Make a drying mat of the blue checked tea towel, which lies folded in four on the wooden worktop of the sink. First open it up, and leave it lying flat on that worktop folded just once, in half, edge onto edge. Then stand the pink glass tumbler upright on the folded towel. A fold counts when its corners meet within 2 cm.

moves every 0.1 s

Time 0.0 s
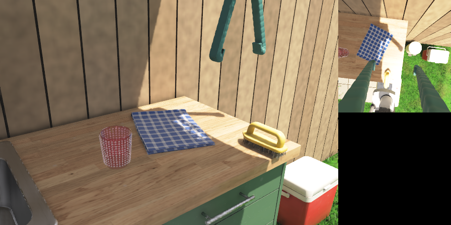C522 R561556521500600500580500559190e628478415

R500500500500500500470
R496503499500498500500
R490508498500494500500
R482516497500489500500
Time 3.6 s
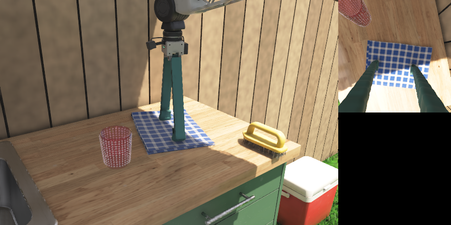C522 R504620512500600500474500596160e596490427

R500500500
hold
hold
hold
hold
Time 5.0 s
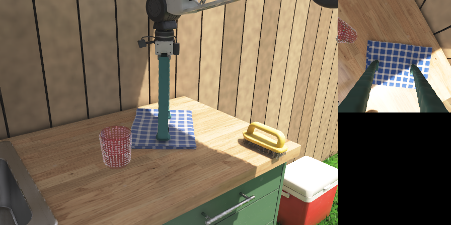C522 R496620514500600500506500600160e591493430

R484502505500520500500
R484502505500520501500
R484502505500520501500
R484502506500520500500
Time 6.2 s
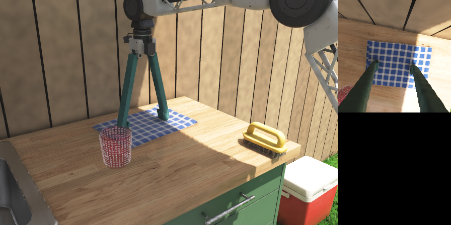C522 R478620521500600500577500564160e576504439

R495502502500506500500
hold
R499502500
hold
hold
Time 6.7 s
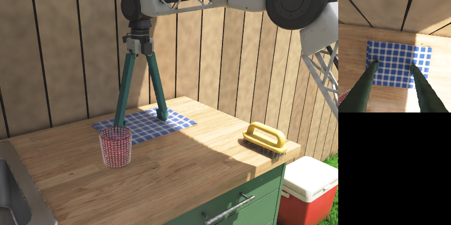C522 R476620521500600500580500560160e575505439

hold
R500493498
R499486494500501500490
R497480486500501500460
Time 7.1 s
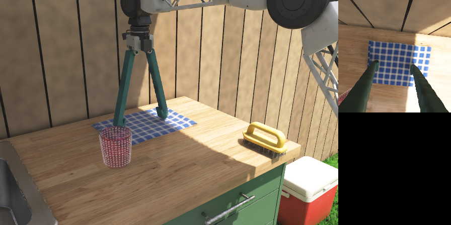C522 R476616519500600500581500559160e575504439

R495481479500500500460
R494487472500499500460
R494495468500500500460
R493499465500500500460
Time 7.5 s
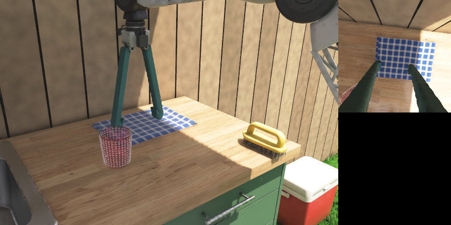C522 R473612507500600501581500559133e577500431

R492499466499500500460
R493500467499500500460
R494501469499500500460
R495504476499500501460
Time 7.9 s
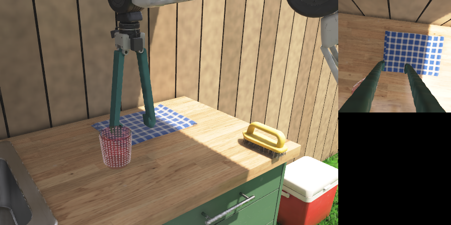C522 R471612495500600501581499559101e578497423

R496509486499500500460
R499511494499500500460
R500511497499500500461
R501507499
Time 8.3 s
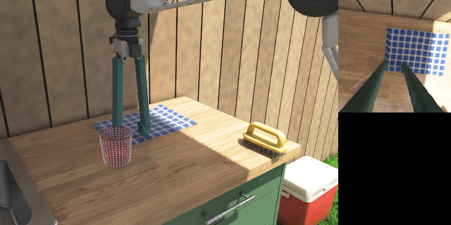C522 R470616491500600500581500559061e578496422

R500503500
hold
hold
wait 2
R500502500
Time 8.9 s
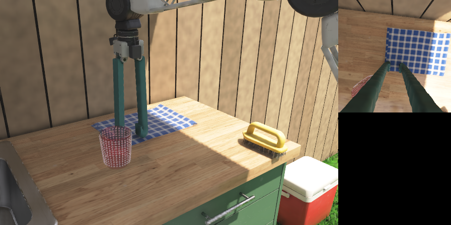C522 R470617491500600500581500559044e578497422

R500503500
R500503500
hold
hold
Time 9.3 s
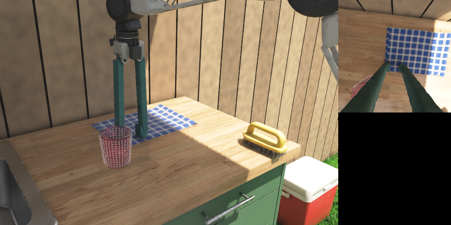C522 R470618491500600500581500559044e578497422

R500501500
hold
R500500500500500500490
R500500500500500500490
R500501500500500500490
R500501500
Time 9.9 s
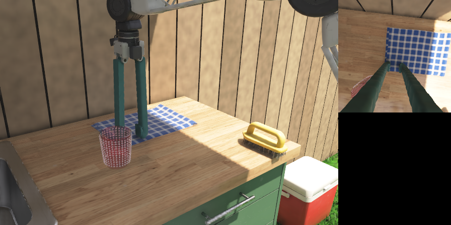C522 R470617491500600500581500559044e578497422

R500500500
R501500500501500500490
R501500500501500500490
R500500500500500500490
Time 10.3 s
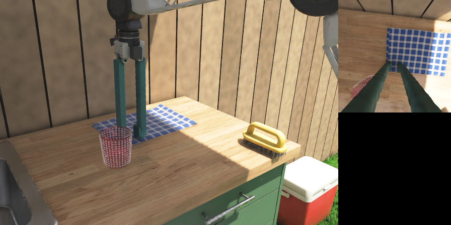C522 R470617491499600500581500559026e578496422

R500501501500500499474
hold
R500500500500500500500
hold
